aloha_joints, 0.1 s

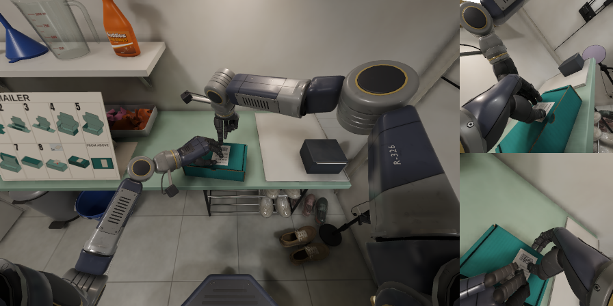R joints 1 103 -109 61 91 -71 67, 580 28 103, -27 3 -96, 96 -11 -27, 32, tips 15 24 124, 24 71 125, 6 71 125, -10 40 66, -21 39 59. L joints 59 28 -70 100 85 -48 -55, 506 42 88, 36 -57 -73, -39 62 -68, 17, tips 15 -24 126, 21 -56 126, 4 -56 125, -12 -57 122, -28 -58 109. Torso joints 452. Base. Head 0 49. Camera 112 0 560, 66 0 -75, 0 -100 0
[1.029, 0.491, -1.228, 1.746, 1.487, -0.838, -0.954, 0.17, 0.015, -0.024, 0.126, 0.021, -0.056, 0.126, 0.004, -0.056, 0.125, -0.012, -0.057, 0.122, -0.028, -0.058, 0.109, 0.016, 1.792, -1.911, 1.058, 1.581, -1.233, 1.175, 0.33, 0.015, 0.024, 0.124, 0.024, 0.071, 0.125, 0.006, 0.071, 0.125, -0.010, 0.040, 0.066, -0.021, 0.039, 0.059, 0.452, 0.000, 0.000, 0.000, -0.001, 0.851]

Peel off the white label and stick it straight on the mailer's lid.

[1.108, 0.552, -1.188, 1.789, 1.520, -0.946, -0.898, 0.27, 0.014, -0.016, 0.127, 0.021, -0.056, 0.126, 0.004, -0.055, 0.125, -0.012, -0.057, 0.122, -0.028, -0.058, 0.109, 0.040, 1.841, -1.974, 1.267, 1.419, -1.161, 1.427, 0.37, 0.015, 0.022, 0.124, 0.024, 0.072, 0.125, 0.006, 0.073, 0.125, -0.010, 0.040, 0.066, -0.021, 0.039, 0.059, 0.452, 0.000, 0.000, 0.000, 0.000, 0.851]
